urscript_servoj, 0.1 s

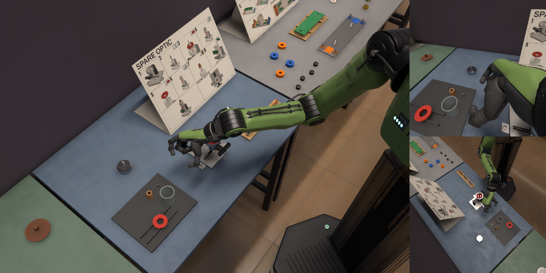R joints 9 21 98 -64 75, 583 -312 129, 46 28 -84, 52 -86 -1, 37, tips 15 11 112, 15 83 113, 6 44 74, -10 40 66. Torso joints 845. Base. Camera 751 362 1157, -21 -57 -79, -94 35 0
servoj([0.1586, 0.3584, 1.7180, -1.1193, 1.3112])
rq_move(157)
set_thumb([0.015, 0.011, 0.112])
set_index([0.015, 0.083, 0.113])
set_middle([0.006, 0.044, 0.074])
set_ring([-0.010, 0.040, 0.066])
set_torso([0.845])
set_base([0.000, 0.000, 0.0000])

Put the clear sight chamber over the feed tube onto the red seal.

servoj([0.2085, 0.2967, 1.5706, -0.9533, 1.2673])
set_thumb([0.014, 0.011, 0.112])
set_base([0.000, 0.000, 0.0006])
